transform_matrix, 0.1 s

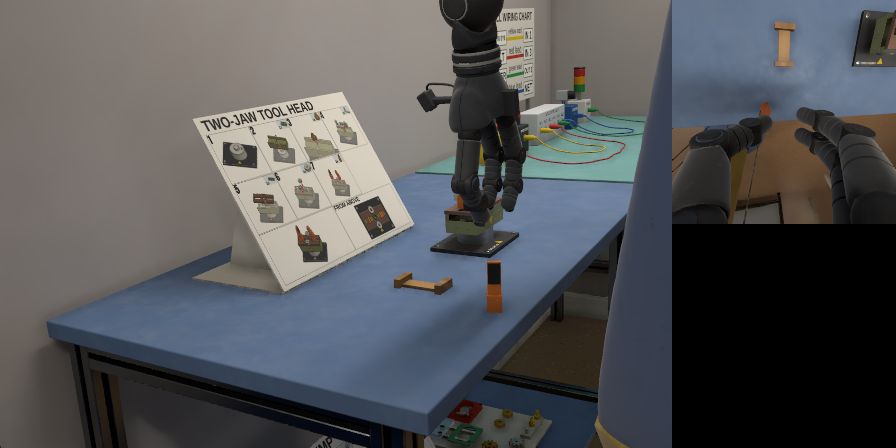R 548 -93 1004, 6 -15 -99, 36 -92 16, 30, tips 0 -27 177, 15 25 178, -15 26 178. Camera -172 577 1233, 83 -50 -25, -53 -85 -7
matrix: 0.932 0.357 0.063 0.548 0.363 -0.920 -0.147 -0.093 0.005 0.159 -0.987 1.004; gripper: 0.030; thumb: 0.000 -0.027 0.177; index: 0.015 0.025 0.178; middle: -0.015 0.026 0.178

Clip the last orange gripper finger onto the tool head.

matrix: 0.864 0.496 0.084 0.537 0.503 -0.854 -0.134 -0.086 0.005 0.159 -0.987 0.996; index: 0.015 0.026 0.178
